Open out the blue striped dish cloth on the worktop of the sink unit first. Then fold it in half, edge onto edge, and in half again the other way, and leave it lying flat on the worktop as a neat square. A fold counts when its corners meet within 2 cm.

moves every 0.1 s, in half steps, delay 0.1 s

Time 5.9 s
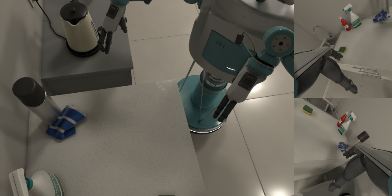C564 R476662386500600500443500418096t515488623i521606624m504606625e492617479 L567653321500600500556500583096t515512623i521394624m504394625e637630302

hold
E498490
E494465
E489435
E486416
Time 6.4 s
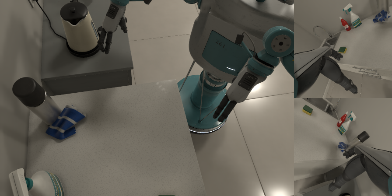C564 R476662386500600500443500418096t515488623i521606624m504606625e492617479 L567653321500600500556500583096t515512623i521394624m504394625e637630302

E486418
E490442
hold
hold
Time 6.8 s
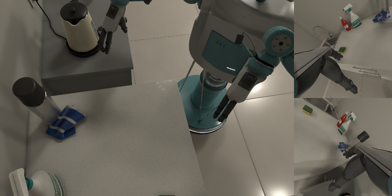C564 R476662386500600500443500418096t515488623i521606624m504606625e492617479 L567653321500600500556500583096t515512623i521394624m504394625e637630302

hold
hold
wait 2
R493502490497500503500t500501501i500499501m500498500
R483506477491500506500t500507501i500493501m500493500
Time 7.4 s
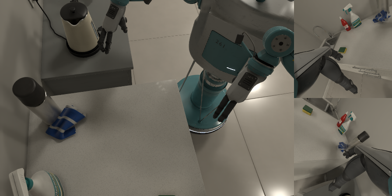C564 R475662384499600498444498417096t515489623i521604625m504605625e492617479 L567653321500600500556500583096t515512623i521394624m504394625e637630302

R475512463487500510500t500511501i500488501m500488500
R470516454484500510500t500515501i500486500m500488500
R466518450483500511500t500513500i500488500m500488500
R467520451481500512500t500512500i500488500m500488500
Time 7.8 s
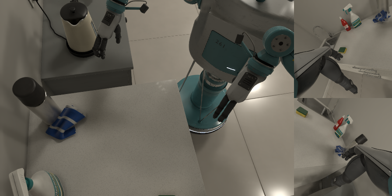C564 R469665376492599489444487418070t515504625i521589625m504591625e490616474 L567653321500600500556500583096t515512623i521394624m504394625e637630302

R479514470t500513500i500487500m500488500
R493504490t500513500i500488500m500488500
Rt500511500i500488500m500488500
Rt500509500i500489500m500488500
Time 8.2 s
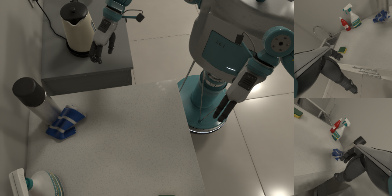C564 R466666372489598484445481419040t515519624i521573625m504576625e488616472 L567653321500600500556500583096t515512623i521394624m504394625e637630302

Rt500509500i500495500m500490500
R497500500499500501500t500503500i500496500m500495500
R487500501496502501500t500504500m500497500
R470498507490504504500t500503499i500496499
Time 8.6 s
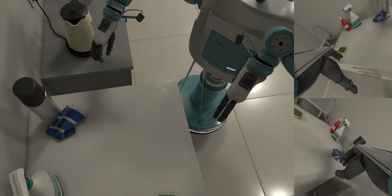C564 R465666372488598483444479420025t515526625i521566626m504567625e488617473 L567653321500600500556500583096t515512623i521394624m504394625e637630302

R450500512484508507500t501510498i500493498m500496499
R435506516480510508500t500501500i500500501m500499500e492556527
R425514514479510510500i500502501e491570528
R423522510477510511500e488588522
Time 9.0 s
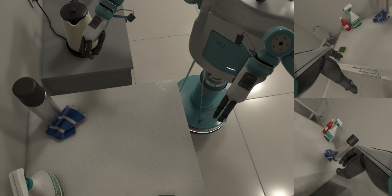C564 R452667374482594471441466427019t515530624i521564626m504564625e486629478 L567653321500600500556500583096t515512623i521394624m504394625e637630302

R429536504476508512500m500501500e488606514
R441548490477506514500e489614500
R458556471480502514500e489616483
R475560451481498515500e491614464
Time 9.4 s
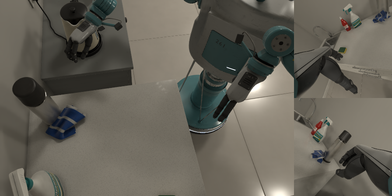C564 R439676372472586457442449436021t515528624i521565626m504565625e484652479 L567653321500600500556500583096t515512623i521394624m504394625e637630302

R494556431483492517500e494606453
R513548418486488517500e497594442
R530540413487488515500e500580436
R538528413490486515500e503564436
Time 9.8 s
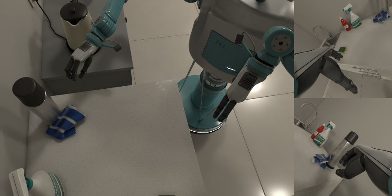C564 R440687355467577445453436439021t515528624i521565626m504565625e483672467 L567653321500600500556500583096t515512623i521394624m504394625e637630302

R541518422491486514500e502550442
R536510437494488511500e502534453
R528506457496492507500e503522469
R515502478497496506500e502510484
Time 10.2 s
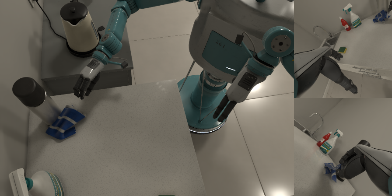C564 R448689340466571439464430438021t515528624i521565626m504565625e484680456 L567653321500600500556500583096t515512623i521394624m504394625e637630302

Re501504496
hold
hold
hold
R496510496500498497500
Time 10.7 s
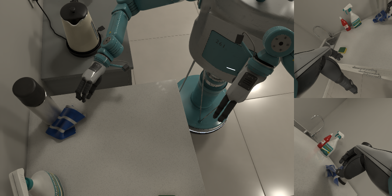C564 R448689340465571438466429438021t515528624i521565626m504565625e484681456 L567653321500600500556500583096t515512623i521394624m504394625e637630302

R493520490500494497500
R489532483500490500500
R485540476500488500500
R484542471500486500500
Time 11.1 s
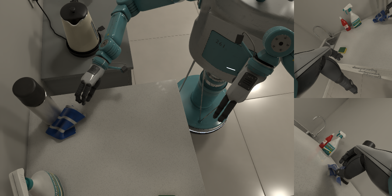C564 R447694337469571437468430437021t515528624i521565626m504565625e484682453 L567653321500600500556500583096t515512623i521394624m504394625e637630302

R482536473500488500500
R482524476500492500500
R485512476
R485504476
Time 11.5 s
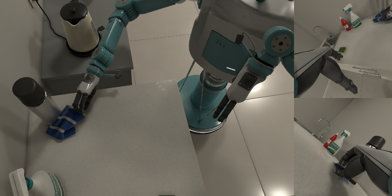C564 R443701331474571435473430434021t515528624i521565626m504565625e482681446 L567653321500600500556500583096t515512623i521394624m504394625e637630302

R485502476
R486502480
R490500487
R496500493
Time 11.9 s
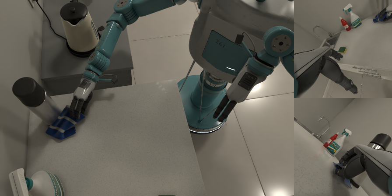C564 R440701326474571435473430434021t515528624i521565626m504565625e482679441 L567653321500600500556500583096t515512623i521394624m504394625e637630302

hold
hold
Rt500503500i500497500m500497500
Rt500505500i500495500m500495500
Rt500505500i500494500m500495500
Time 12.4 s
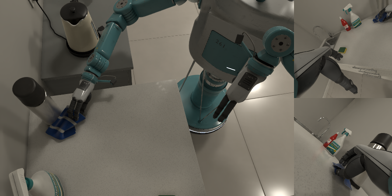C564 R440701326474571435473430434016t515531624i521562626m504563625e482679441 L567653321500600500556500583096t515512623i521394624m504394625e637630302

Rt500505500i500494500m500495500
Rt500504500i500494500m500495500
Rt500504500i500494500m500495500
Rt500504500i500494500m500495500
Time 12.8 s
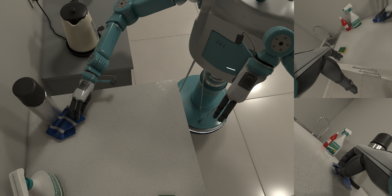C564 R440701326474571435473430434006t515536624i521556626m504557625e482679441 L567653321500600500556500583096t515512623i521394624m504394625e637630302

Rt500505500i500493499m500495500
Rt500505500i500493498m500495500
Rt500505500m500494500
Rm500494499
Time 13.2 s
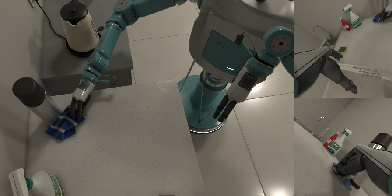C564 R440701326474571435473430434000t515538625i522551626m504552626e482679441 L567653321500600500556500583096t515512623i521394624m504394625e637630302

Rt501518493i498488495m500494496
Rt504533484i497478489m501490493
Rt506544475i496471484m501487491
Rt507542476
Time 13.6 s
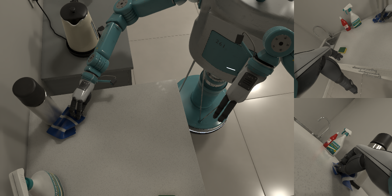C564 R440701326474571435473430434000t514540625i521551626m504549625e482679441 L567653321500600500556500583096t515512623i521394624m504394625e637630302

hold
hold
hold
hold
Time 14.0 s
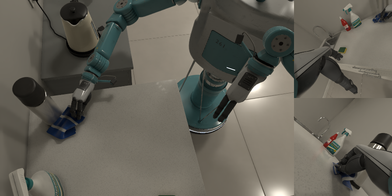C564 R440701326474571435473430434000t514541625i522550626m506550625e482679441 L567653321500600500556500583096t515512623i521394624m504394625e637630302

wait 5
Rt507541476
hold
hold
hold
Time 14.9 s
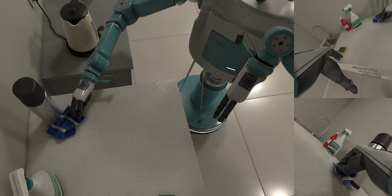C564 R440701326474571435473430434000t514540625i522549625m506550625e482679441 L567653321500600500556500583096t515512623i521394624m504394625e637630302

hold
hold
hold
hold
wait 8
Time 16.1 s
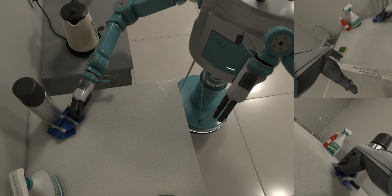C564 R440701326474571435473430434000t513540625i522549625m506551625e482679441 L567653321500600500556500583096t515512623i521394624m504394625e637630302

hold
R508484500500500497500 L497498497501502504500t500498501i500502501m500502500
R520466500 L494494494503502511500t500493501i500507501m500508500e521500496
R531444501501498496500 L493492490505504520500t500489501i500511501m500512500e540498495
R538432502503498494500 L490490487507506524500t500487500i500513500m500512500e545508492
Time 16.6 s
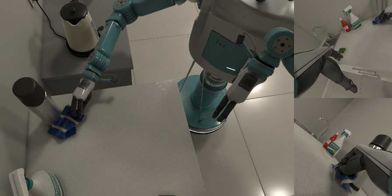C564 R443697326475571435472430434000t513541625i522549625m506551625e480676443 L566652320494600501557502582092t515507624i521400626m504399625e641630302

R547428502503498492500 L486488486507506527500t500488500i500511500m500512500
R552432502503498492500 L480486486507506527500t500488500i500511500m500512500
R559432501503498492500 L479484487507508527500t500486500i500512500m500512500
R569436503503496492500 L482484487508508526500t500487500i500511500m500512500e523538492
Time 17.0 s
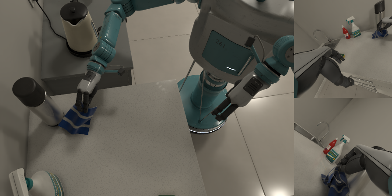C564 R453682326480574436469433433000t513541625i522549625m506551625e478669445 L561649317476597507560509579061t515491624i521415626m504415625e648635300

R578440503504496493500 L482486487508508526500t500489500i500512500m500512500
R582444501506498492500 L479486487509508524500t500491500i500512500m500512500
R585444502504498490500e495480483 L478484488509510524500t500491500i500506500m500507500
R586448503504498490500e495478477 L479486490509510524500t500498500i500506500m500505500
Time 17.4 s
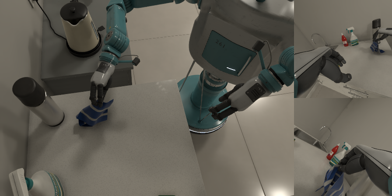C564 R470669327485577438466437430000t513541625i522549625m506551625e477665444 L557645315459590515563515576032t515478624i521431626m504430625e651642299

R585448502504498493500 L478486488509508524500t500497500m500504500
R585446502504496493500 L478484488509508524500i500503499m500501499
R581440503506496492500 L476484490508508526500t501489498i500507498m500504499
R574434501506496492500 L475486491508510526500t500499500i500501500m499500500
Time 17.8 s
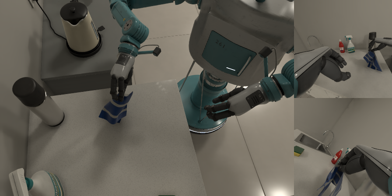C564 R488658327491580440464441427000t513541625i522549625m506551625e476661436 L551642313446580524565522573024t515474624i521435625m504434625e653648299

R557432501506498492500 L473484492508510523500t500494499i500503500m500502500
R541432499506498492500 L469482494507508519500t499503501i500497501m500499501
R525430500506498492500 L466482497505506517500
R518428499507496493500e505450468 L468484498505508517500m500499500
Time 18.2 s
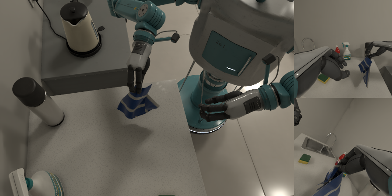C564 R500643328497582443462447424000t513541625i522549625m506551625e477653426 L545638312436570532566528570019t515470624i521437625m504435625e651652299

R513426499506498494500 L469486499505508517500
R510430499504498493500 L472486499507506516500
R507444499503498494500 L476490501504504513500
R506458500503498497500 L483492500503504509500
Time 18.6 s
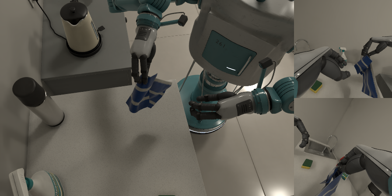C564 R503628328502585447461452422000t513541625i522549625m506551625e479644420 L538634312430561539566532568022t515472625i521435625m504435625e647655300

R503476500501500499500 L492496500
hold
hold
R500502500
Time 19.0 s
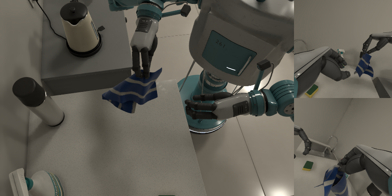C564 R503624328503585448460453421000t513541625i522549625m506551625e479642419 L536633312429558540566534567022t515472625i521435625m504434625e646656300

hold
hold
hold
hold
